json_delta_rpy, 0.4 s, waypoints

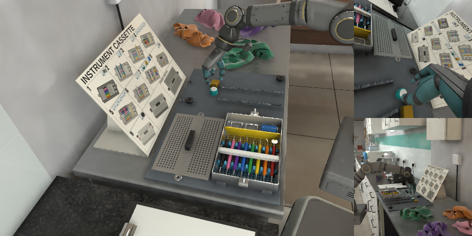R 587 67 73, -6 -7 -100, 59 80 -9, 19, tips 13 17 105, 13 61 105, 5 36 62. Base. Camera 189 779 642, 48 -57 -67, -82 -56 -11

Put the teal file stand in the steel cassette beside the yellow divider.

{"arm": {"position": {"x": 8.1, "y": -3.6, "z": -47.5}, "rotation": {"roll": 0.6, "pitch": -0.8, "yaw": 3.1}, "thumb": {"thumb_x": -0.1, "thumb_y": 0.2, "thumb_z": 0.0}, "index": {"index_x": -0.1, "index_y": -0.2, "index_z": 0.0}, "middle": {"middle_x": 0.0, "middle_y": 0.1, "middle_z": -0.7}}, "base": {"forward": 0.1, "left": 0.0, "turn_left": 0.0}}
